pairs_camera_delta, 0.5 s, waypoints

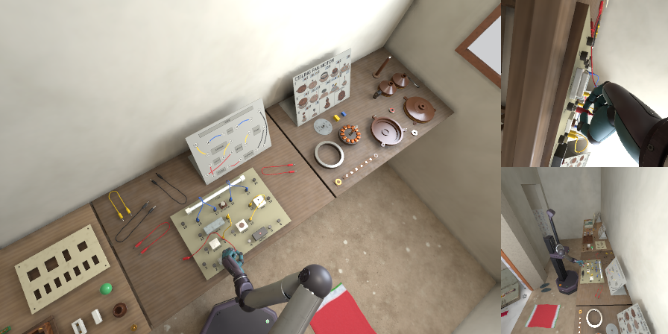R -69 368 1223, 23 -60 76, -93 -36 0, 0, tips 18 36 106, 19 56 108, 6 45 63, -10 43 56, -22 42 51. Base. Camera 1323, 9 -40 -91

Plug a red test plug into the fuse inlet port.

position x=+0 y=+3 z=+6 rotation rx=+0.0 ry=+0.0 rz=+0.1 thumb thumb_x=+3 thumb_y=+19 thumb_z=-11 index index_x=+4 index_y=-18 index_z=-13 middle middle_x=+0 middle_y=+0 middle_z=+0 ring ring_x=+0 ring_y=+0 ring_z=+1 little little_x=+0 little_y=+0 little_z=+0 | base forward=+0 left=+0 turn_left=+0.0
